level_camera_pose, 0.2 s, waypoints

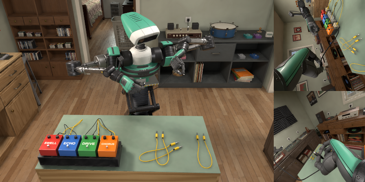R 21 657 1094, 86 47 19, 21 0 -98, 0, tips 20 35 106, 20 55 107, 7 45 62, -10 43 56, -22 41 51. L 240 597 1153, 31 57 -76, 92 0 38, 0, tips 15 -36 123, 16 -56 125, 7 -45 63, -10 -43 55, -22 -42 51. Base. Camera 992, -2 53 85, 100 3 0
R505664523586547519521500402000t500500500i500500500m500500500r500500500l500500500 L560649538531557424592500538000t500500500i500500500m500500500r500500500l500500500 B500500500

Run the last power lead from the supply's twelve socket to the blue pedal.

R505664524586547519521500402000t501507497i500493496m500499501l501500500 Lt501487496i502513495r500501500 B500477440
